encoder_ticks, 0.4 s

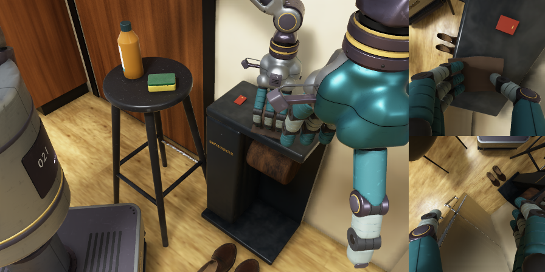R joints 1 36 -2 88 -23 57 -79, 740 -270 344, 0 0 -100, 0 100 0, 202, tips 0 -119 232, 37 116 235, 0 116 235, -37 116 235. L joints 21 69 20 69 -52 51 -94, 818 281 31, 0 0 -100, 44 90 0, 73, tips 0 52 232, 37 -49 234, 0 -49 234, -37 -49 234. Torso joints 79. Camera 510 -606 781, 6 73 -68, 100 -9 -1
2056,2455,2030,3052,1787,2699,1146,202,0,-119,232,37,116,235,0,116,235,-37,116,235,2289,2830,2279,2832,1453,2633,983,73,0,52,232,37,-49,234,0,-49,234,-37,-49,234,79

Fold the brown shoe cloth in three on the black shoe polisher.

2056,2456,2030,3052,1787,2700,1146,202,0,-119,232,37,116,235,0,116,235,-37,116,235,2295,2834,2292,2835,1436,2637,891,73,0,52,233,37,-49,234,0,-50,235,-37,-50,235,79
